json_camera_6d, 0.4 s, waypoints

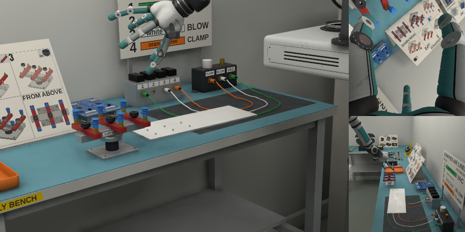R -105 -196 1554, -78 55 30, -47 -83 30, 158, tips 0 -90 147, 86 -28 147, 53 73 147, -53 73 146, -86 -28 146. Camera 1399, -3 -96 -28
{"arm": {"position": [-0.105, -0.196, 1.554], "rotation": [-0.412, -0.096, -0.906, -0.469, -0.831, 0.301], "gripper": 0.158, "thumb": [0.000, -0.090, 0.147], "index": [0.086, -0.028, 0.147], "middle": [0.053, 0.073, 0.147], "ring": [-0.053, 0.073, 0.146], "little": [-0.086, -0.028, 0.146]}}

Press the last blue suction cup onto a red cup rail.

{"done": true}
